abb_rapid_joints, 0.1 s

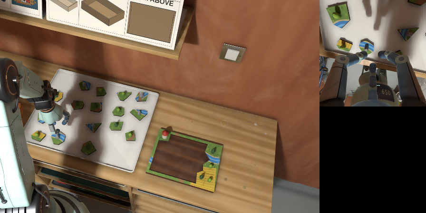R joints -21 24 128 -4 24 128, 352 136 113, 0 -1 -100, -23 -97 1, 30, tips 0 -23 147, 21 11 146, -20 12 147. Torso joints 321. Base. Camera -83 -381 1200, 51 10 -85, 27 -96 4
MoveAbsJ [-21.1,23.9,128.2,-4.3,24.4,128.2], vmax, fine, tool0;
g_MoveTo 30.4;
Set_thumb [0.0,-23.4,146.7];
Set_index [20.5,11.2,146.5];
Set_middle [-19.8,11.5,146.8];
Set_torso [321.5];
Set_base [0.0,0.0,0.0];

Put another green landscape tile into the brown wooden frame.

MoveAbsJ [-29.2,25.6,127.2,-4.5,23.9,139.0], vmax, fine, tool0;
Set_thumb [0.0,-23.3,146.8];
Set_index [20.5,11.1,146.5];
Set_middle [-19.6,11.5,146.9];
Set_base [-0.1,0.0,0.0];
